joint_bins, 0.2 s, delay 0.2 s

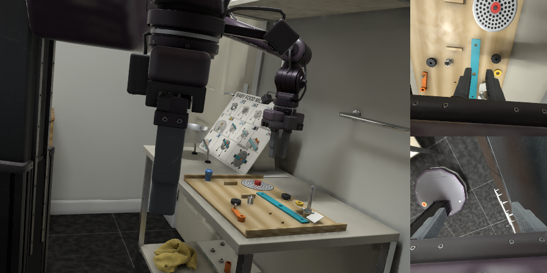R joints 30 129 -57 144 -52 5 117, 212 -403 250, 0 0 -100, 0 -100 0, 110. L joints 74 52 -90 88 -77 -9 57, 493 288 143, 0 0 -100, 93 38 0, 23. Torso joints 828. Base. Camera 222 -759 360, 6 98 -18, 99 -3 13

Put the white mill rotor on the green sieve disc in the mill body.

128 128 128 128 128 128 128 255 127 100 129 101 128 128 129 54 128 128 128 128
